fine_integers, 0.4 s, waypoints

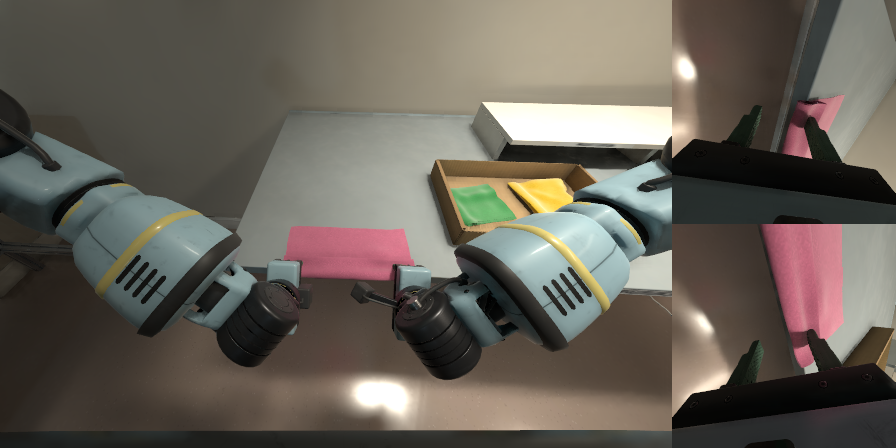R 439 -125 -8, 66 -5 -75, 75 -5 66, 61. L 448 81 -8, 65 -4 -76, 76 -5 65, 61. Base. Head 0 49. Camera 214 0 437, 66 0 -75, 0 -100 0
43890,-12544,-824,18525,17303,6528,6145,44801,8145,-811,18574,17470,6469,6064,0,0,0,-15,8499

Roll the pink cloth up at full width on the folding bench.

44176,-12637,-409,17997,16918,7134,4442,45249,8105,-267,17952,16934,7059,4467,11,-2,0,-13,8498
